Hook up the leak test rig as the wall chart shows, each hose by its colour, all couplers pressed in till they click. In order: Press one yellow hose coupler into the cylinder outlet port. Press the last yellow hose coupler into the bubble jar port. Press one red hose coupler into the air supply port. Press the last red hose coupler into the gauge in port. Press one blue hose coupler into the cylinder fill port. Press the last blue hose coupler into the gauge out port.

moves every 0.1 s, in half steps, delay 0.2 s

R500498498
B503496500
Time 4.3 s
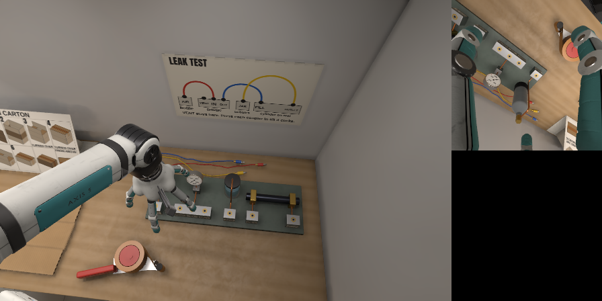C558 R455668319500600500407500537158t500410647i585472647m553573647r447573647l415472647e407570236

B510487500
B518474501
B526463501
B531456501
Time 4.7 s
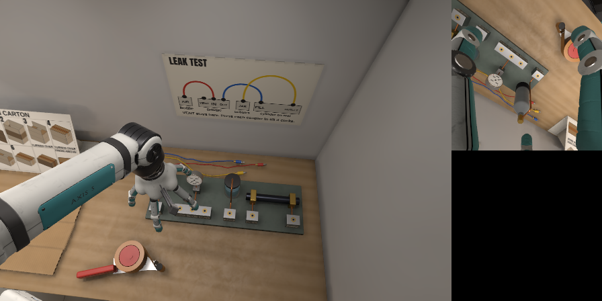C558 R460667320501600500407501537158t500410647i585472647m553573647r447573647l415472647e413570238

B533455501
R498500500 B531457501
B526463500
B519473500
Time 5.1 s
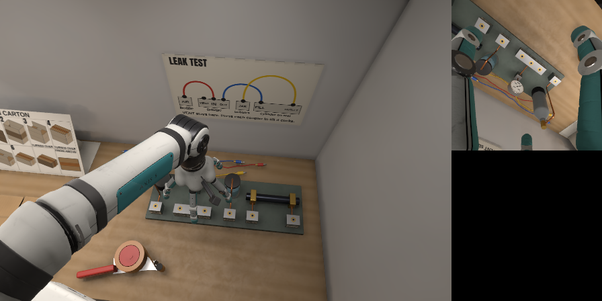C558 R484668326500600500407500537158t500410647i585472647m553573647r447573647l415472647e436570243

B510486500
hold
hold
hold
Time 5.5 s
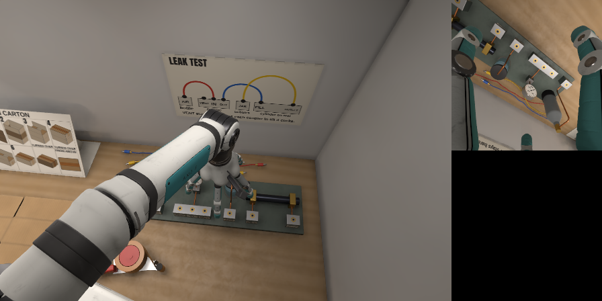C558 R493668328500600500407500537158t500410647i585472647m553573647r447573647l415472647e445570245

hold
hold
hold
hold
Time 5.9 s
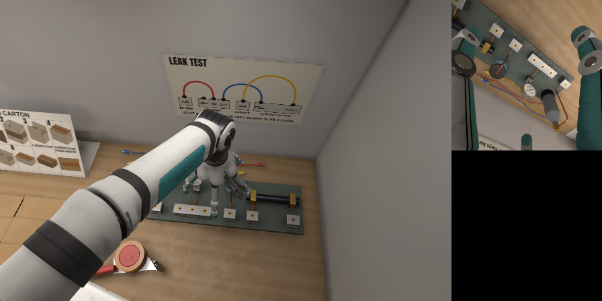C558 R492668328500600500407500537158t500410647i585472647m553573647r447573647l415472647e445570245

R500498498
R502498509498498498500t500501501i499501501m499499501r501499501l501501501
R504500521499496494500t500508503i488504504m493490504r507490504l512504504
R505504538498494491500t500501500i499500500m499499500r501499500l501500500
R505506548496494489500t500503499i498501499m498498499r502498499l502501499
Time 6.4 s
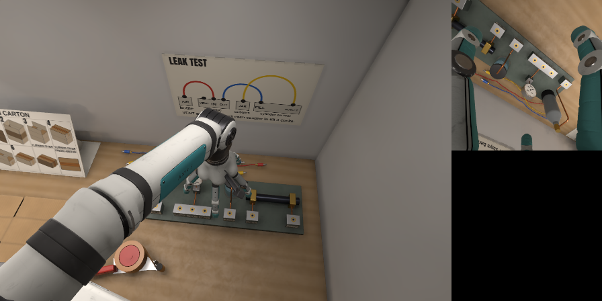C558 R492668329501600499407501536158t500410647i585472647m553573647r447573647l415472647e445570246

R506510552496492487500t500504498i498500498m499499498r501499498l502500498
R504514550496492487500t500508499i493502499m496494499r504494499l507502499
R503518545496492487500t500510499i491503499m495492499r505492499l509503499
R502522543496492487500t500509499i491503499m494492499r506492499l509503499
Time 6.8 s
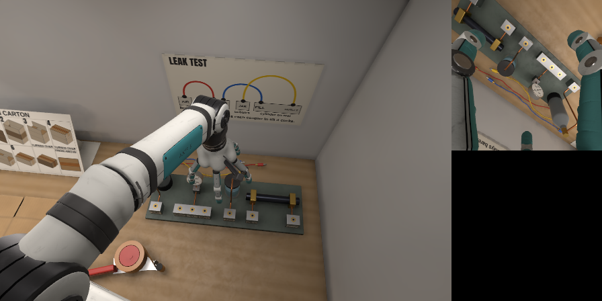C558 R494670340510599496405510531150t500417647i579474647m549567647r451567647l421474647e448574257

R502524543499492485500t500508500i490503499m494492499r506492499l510503499
R502526543499492485500t500506500i490503500m494492500r506492500l510503500
R502530543496492487500t500505500i490503500m494491500r506491500l510503500
R504532542496492487500t500506500i495502500m496495500r504495500l505502500
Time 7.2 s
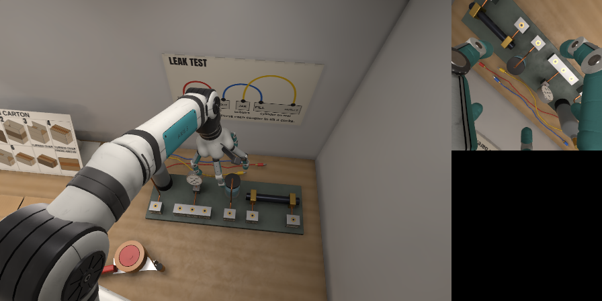C558 R495674349519598494405520526128t500427646i568478646m542558646r458558646l432478646e449576264

R504534540496492487500t500507500i495502500m497496500r503496500l505502500
R503536537496492487500t500508500i494502500m496495500r504495500l506502500
R503540537498492487500t500508500i491503500m495493500r505493500l509503500
R501540537498492487500t500508500i490503500m494491500r506491500l510503500
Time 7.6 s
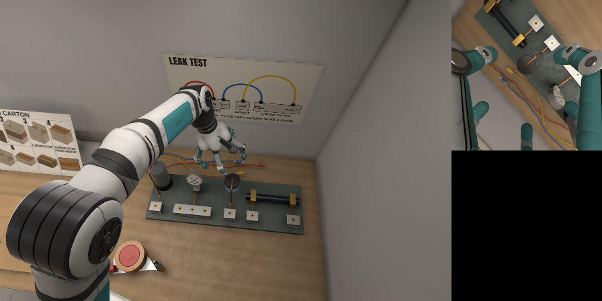C558 R496683360530595492407531518110t500436646i559481646m537550646r463550646l441481646e450583276

R499540535496492487500t500508500i489504500m493491500r507491500l511504500
R501540535496492487500t500509500i489504500m493491500r507491500l511504500
R502544533496492487500t500510500i489504500m493491500r507491500l511504500
R502546531497492485500t500511500i490503500m494492500r506492500l510503500
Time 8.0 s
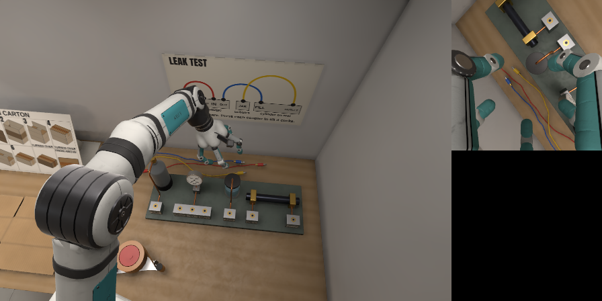C558 R496692369539592491409540512087t500446646i548484647m530541647r470541647l452484647e449591286

R500550529497492485500t500511500i490503500m494492500r506492500l510503500
R499554526498492487500t500511500i495501500m497496500r503496500l505501500
R499566524498492489500t500511500i495501500m497496500r503496500l505501500
R500574522498492489500t500511500i495502500m497495500r503495500l505502500
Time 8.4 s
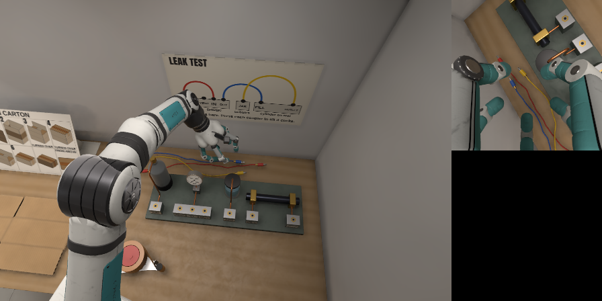C558 R496702376549587491413549505063t500459646i536488647m522531647r478531647l464488647e448599295

R501566516498494489500t500505500m497496500r503496500
R500546510500494492500t500505500i495502500m497496500r503496500l505502500
R499522506i495501500m497496500r503496500l505501500
Rt500502499i497501499m498497499r502497499l503501499
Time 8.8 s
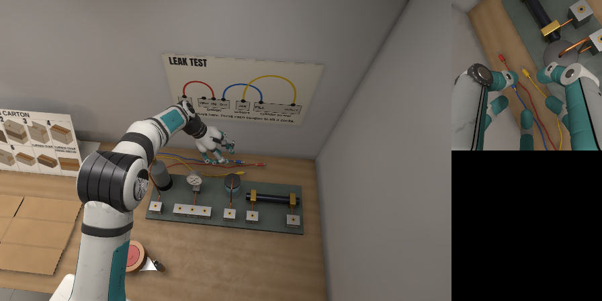C558 R496717381555583491417556500048t500470646i531490647m519527647r481527647l469490647e447609302

R501498496500500500500t500510496i485505494m491488494r509488494l515505494
Rt500500501i499500500m499499500r501499500l501500500
R500500498t500501500i497501499m498498499r501498499l503501499
R497512506498500498500t500496502i505498503m503504503r497504503l495498503
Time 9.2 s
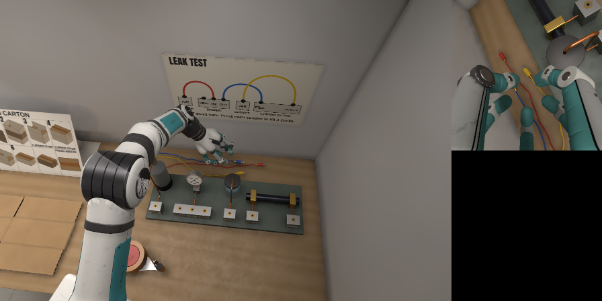C558 R496719381556582492417556499037t500474645i525492645m516522645r484522645l475492645e447610303

R491528515497500493500t500502499i498501500m499498500r501498500l502501500
R489546522496500491500t500507498i491503497m495493497r505493497l509503497
R493556523494498489500t500500501i500500501m500500501r500500501l500500501
R498562520494498489500t500501499i498501499m499498499r501498499l502501499
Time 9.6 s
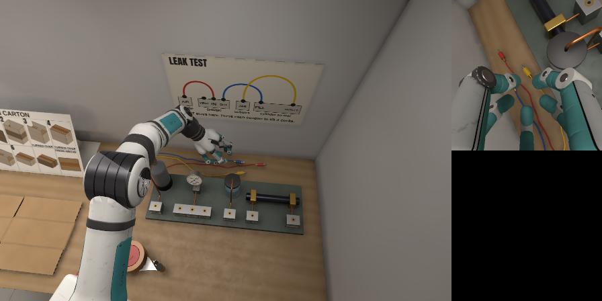C558 R495722383558581491419558498036t500474646i524492646m515521646r485521646l476492646e446614305

R501560516494500489500t500497502i505498503m503503503r498503503l495498503
R508558510496498491500
R516556503499498494500
R529550496t500499500i501500500m500501500l499500500
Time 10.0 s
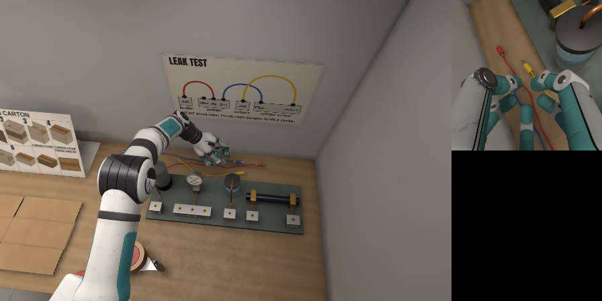C558 R495735388565575487424565495030t500477645i521493645m513518645r487518645l479493645e445629312

R540548492t500500499
R541538490t500501500
R533526488t500501500
R518512491
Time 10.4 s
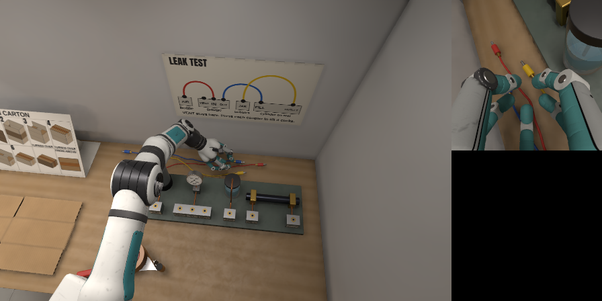C558 R500747388567573487426567494033t500475646i523492647m515520646r486520647l477492647e447640315

hold
hold
hold
hold
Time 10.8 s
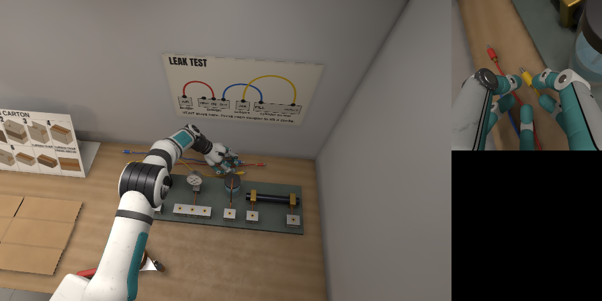C558 R505751387567573487426567494033t500476646i523492646m514520646r486520647l477492646e450642315

hold
R503496496
hold
R501496496
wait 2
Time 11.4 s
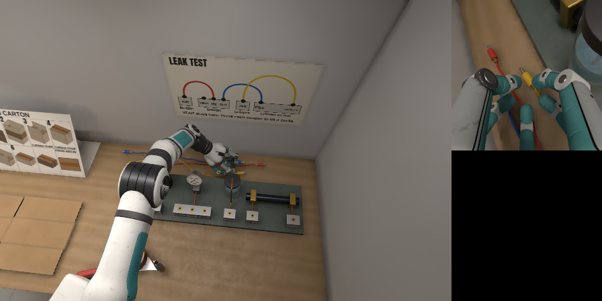C558 R505750387567573487426567494033t500476646i523492646m514520646r486520647l477492646e450642315

hold
R505504497
R507510495
R511516494
R513520494502500500500
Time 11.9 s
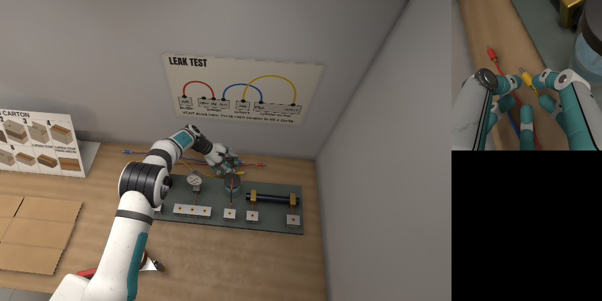C558 R505751386567573487426567494033t500476646i523492646m514520646r486520647l477492646e450643315

R515522495
R517520495502500500500
R520520494
R520518494502500500500
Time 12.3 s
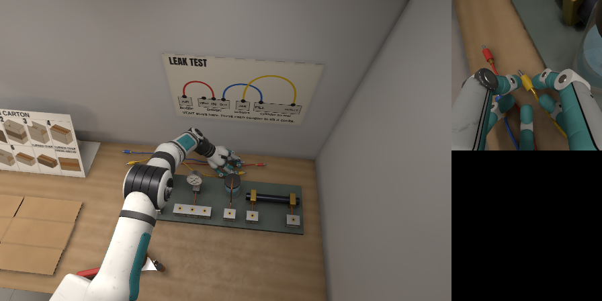C558 R508756386567573488426567494033t500476646i523492646m514520646r486520647l477492646e451645315

R515514497
R511510498
R507506497
hold
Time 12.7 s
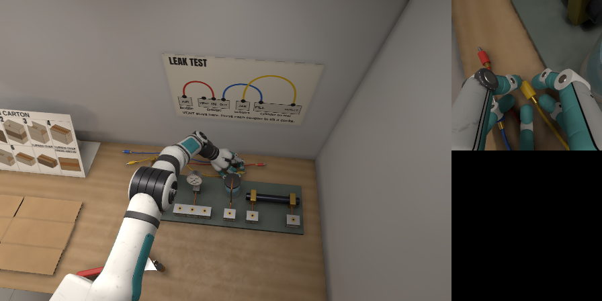C558 R511760386567574488425566495033t500476646i523492646m514520646r486520647l477492646e453649315

hold
Rt500501500i499500500m499499500r501498500l501500500
Rr501499500l502500500
Rt500508496i489503495m494491495r507490494l511503495
R500498498t500518490i475508485m485479485r516479484l525508485
Rt500500501i501500501m501501501r500500501l499500501
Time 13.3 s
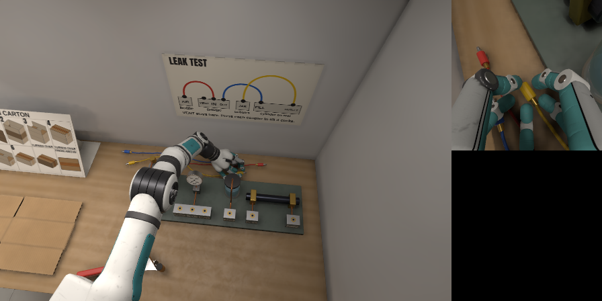C558 R512760385567574488425566495031t500477646i523492646m514520646r487518647l477492646e454650315

Rt500496503i504499503m502503503r497504503l496499503
Rt500505498i493503496m495493496r505493496l508504496
Rt500519488i475508482m484478482r515479482l525509482
Rt500497502i505499503m503504503r497504503l495499503
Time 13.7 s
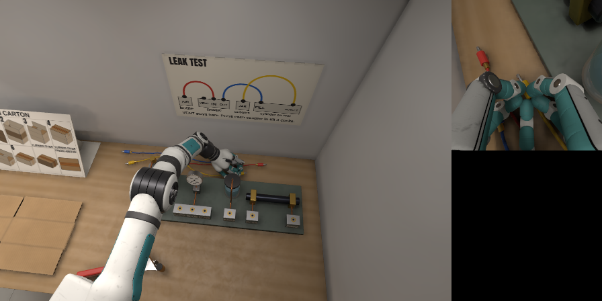C558 R512760386567574488426567495018t500481645i516495644m510514644r491513644l484495644e454650315

Rt500494505i508498507m504506506r495507506l492498506
R500500498t500498501i502500502m500501501r500500501l499501501
Rt500514492i482506488m488485488r511484488l519506488
Rt500524483i469510474m480474474r520473474l532511474
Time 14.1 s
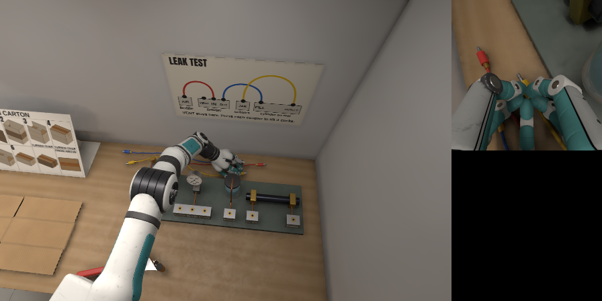C558 R512760386567574488426567495016t500483646i515495645m510512645r491512645l485495645e454650315

Rt500518489i476508481m484479481r516479480l524509481
Rt500514491i482507486m487483485r513483484l519507485
Rt500493504i508498505m504506504r496505504l493498505
Rt500501500i498501499m497497498r502497498l503502499
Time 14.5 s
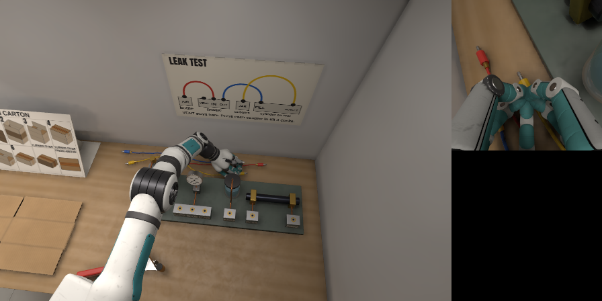C558 R512761386567574488426567495003t500490642i507497640m506507641r495506642l493497641e453650315

Rt500508495i488505492m491488491r508488491l513505491
R501498496t500497502i506499504m503505503r496505503l494499503
Rl492498504
Rt500493503i510498505m505507504r494508504l490498504
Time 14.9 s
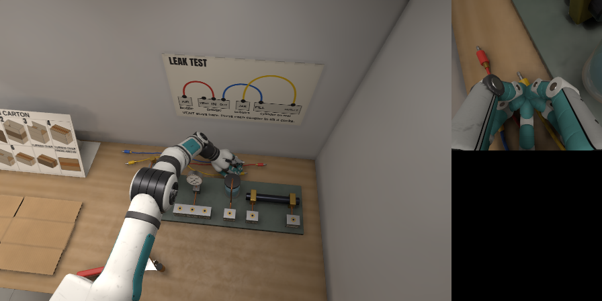C558 R512761386567574488425566495005t500488643i508497642m506508643r495507643l492496642e453650315

R500498498t500493501i509498502m506509503r495507502l491498502
R501496496t500498500i503499500m503507503r498503500l497499500
R507496493505502507500t500497500i504498500m504510503r498503500l496499500
R513494488507502514500t500495500i506498500m504507501r497505500l494498500
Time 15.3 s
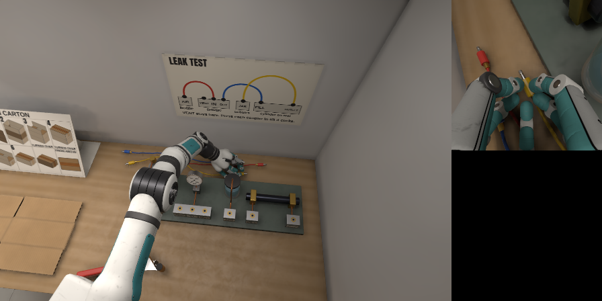C558 R511760386567574488426567495022t500480647i518494647m512513645r489516647l482494646e453650315

R510494490506500511500t500494500m503504500
R503498494r497504500
hold
Rm503502500
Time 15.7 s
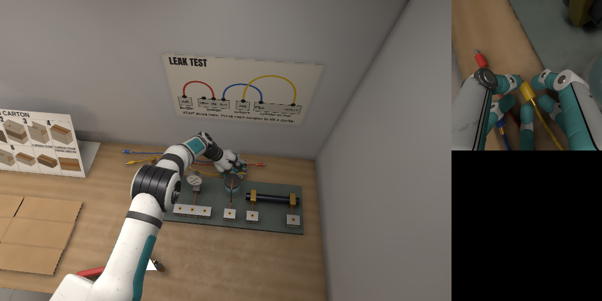C558 R513760384561578491421562498034t500474646i524492647m513520646r486520646l476492646e456645314

Rm504503501
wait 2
R502500498502504498500m505504502
R504500501506506499500
R504502501506506499500m505504502
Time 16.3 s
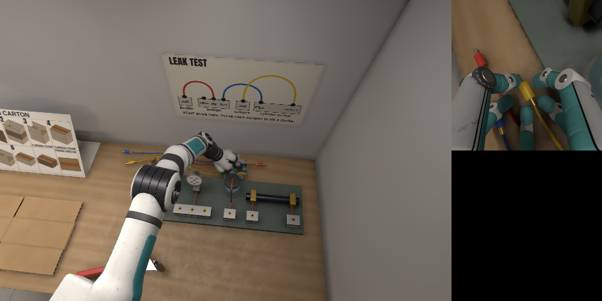C558 R513760384561578491421561498035t500474646i524492647m513519646r485521646l475492646e456645314

R504500501506506499500
R504500501506506499500m503503501
R504500503506504499500t500501500i498501500m499499500r501499500l501500500
R500500502i497501499m497498498r501498499l502501499
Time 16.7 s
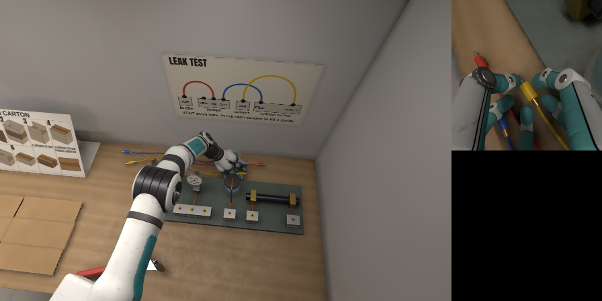C558 R514760385561578491422562506038t500474646i524492647m518522647r485521646l475492646e456646314

R498502500502500500500t500504498i493502497m493494496r504495497l507502497
R498500500t500508497i489503495m491491495r506491495l511504495
Rt500508497i490503495m492491495r506492496l511503495
Rt500503499i497501499m497497499r502497499l503501499
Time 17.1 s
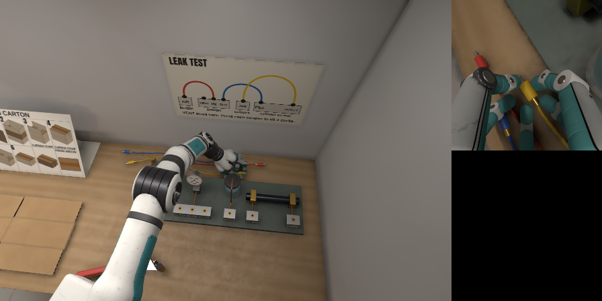C558 R513761386561579492422562507027t500478645i518494644m513517644r488517644l481494644e456647314

R500498498t500496503i506498504m503505504r497505504l494498504
R501500496t500496502i506498503m503505503r497505503l494498503
Rt500501500i499500500m499499500r501500500l501500500
R500498498t500507497i491503496m495492496r505493496l509503496
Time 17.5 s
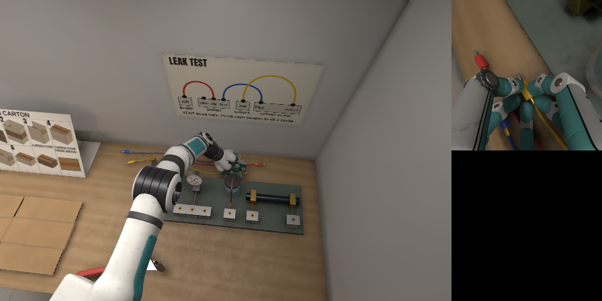C558 R513761386561579492422562507025t500478646i518494645m512517645r488516645l481494645e456647314

Rt500499501i502499501m501501501r499502501l497499501
Rt500500501i500500501m499500500r501500500l499500500
Rt500495503i508498504m504507504r497506504l493498504
Rm502504502r498503502
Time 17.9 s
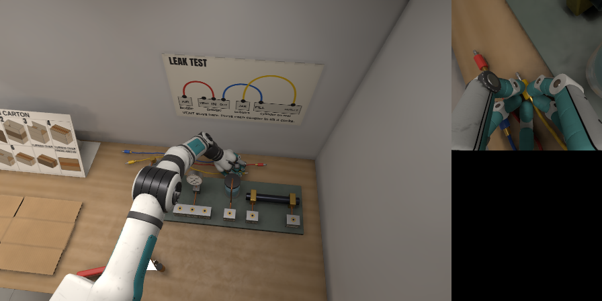C558 R513761386561579492422562507022t500480645i516494644m511514644r489515644l483494644e456647314

Rt500498501m502503502
hold
Rr499501501
hold
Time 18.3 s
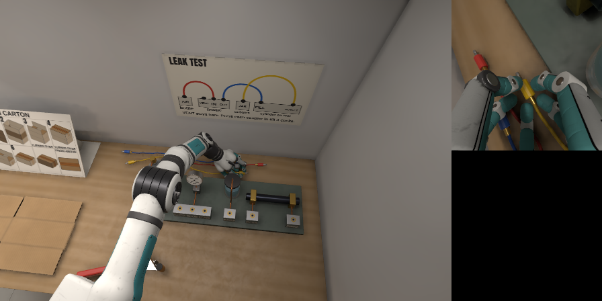C558 R513761386561579492422562507027t500478647i521494647m513518646r488517646l480493647e456647314

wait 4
Rr499501501
hold
R503500496
Rt500504500i497501500m498497500r501498500l503501500
Rt500503498i496501498m498497498r502497498l504501498
Rt500507497i491503496m495493496r505493496l509503496
Rt500509496i487504494m493490494r508490494l512504494
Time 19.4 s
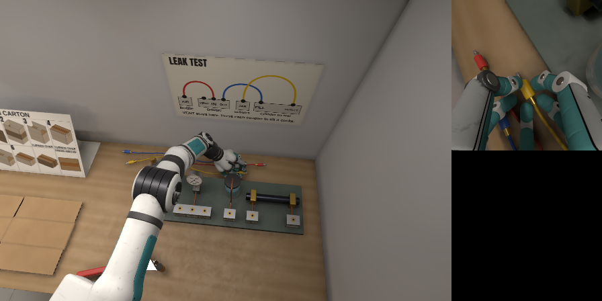C558 R513761386561579492422562507026t500479647i521493647m512517647r487517647l480493647e456647314

R500498498
Rt500504498
Rt500494503i507498504m501505503r499506503l493498504
Rm501506504r499507504
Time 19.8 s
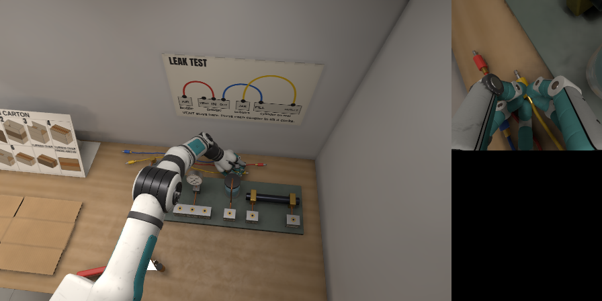C558 R513762386561579492422562507011t500487643i510497643m510510644r490510644l490496642e456647314

Rm501507504r499507504
Rr500505502
Rm499503501
hold
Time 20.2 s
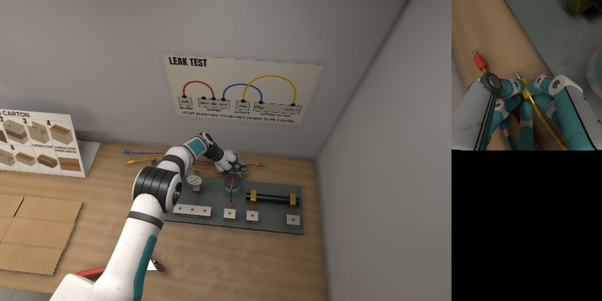C558 R513762386561579492422562507021t500482646i516495646m512515647r489515647l484495646e456647314

Rm499502500
hold
hold
Rt500503500i497501500m499499499r501500500l502501500
Rt500502499i497501499m497496498r503497498l503501499
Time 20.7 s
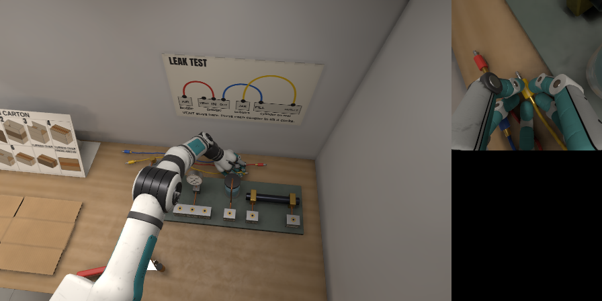C558 R513761386561579492422562507022t500481646i517495646m512516647r489515647l483494646e456647314

Rt500505497i493502496m494492495r505493495l507502496
Rt500507496i490503494m492489493r508490493l510503494
Rm492491494r508491494
Rl506502497
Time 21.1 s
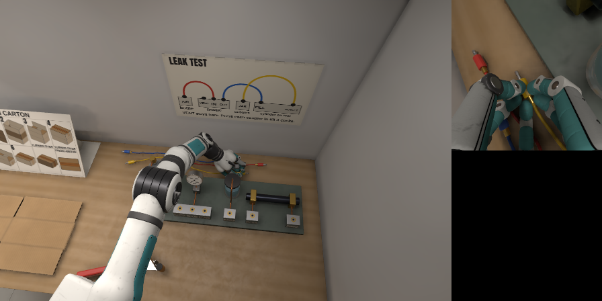C558 R513762386561579492422562507015t500485645i512496644m510512645r490512645l487496644e456647314

Ri495502497
hold
Ri495502497r507494496
hold
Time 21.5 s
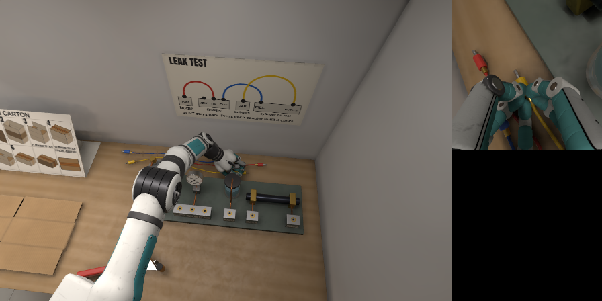C558 R513762386561579492422562507010t500488644i510496643m510509644r490509644l490496643e456647314

hold
Ri495502497
hold
hold
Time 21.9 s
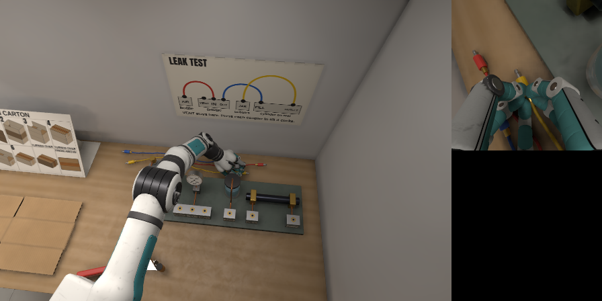C558 R513762386561579492422562507010t500488644i509496643m510509644r490509645l491496643e456647314

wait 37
R501496496
hold
R500492498
R500490498
R500488498
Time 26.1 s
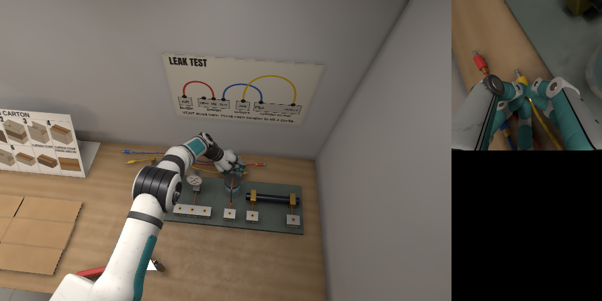C558 R513761386561579492422562507010t500488644i509496643m510509644r490509645l491496643e456647314

R500490498
hold
hold
hold
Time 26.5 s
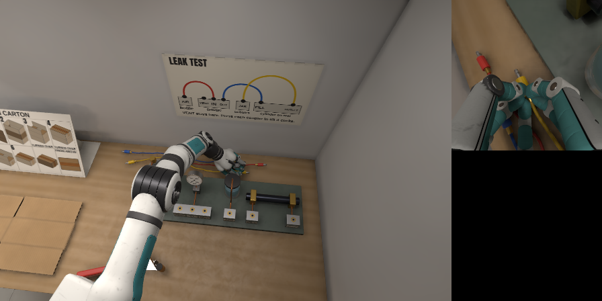C558 R513760386561579492422562507010t500488644i509496643m510509644r490509645l491496643e456645314

R502494498
R502488498
R502480498
R502476498
R500474500
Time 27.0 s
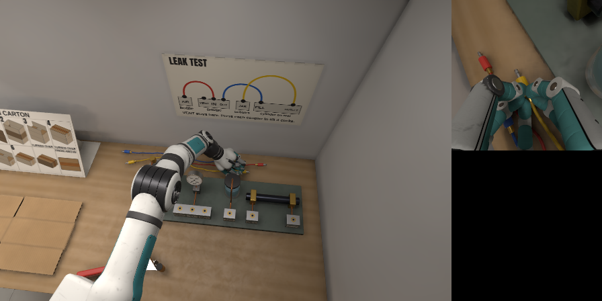C558 R513759386561579492422562507010t500488644i509496643m510509644r490509645l491496643e456645314

R500474498
R500474498
R502474500
R502480500
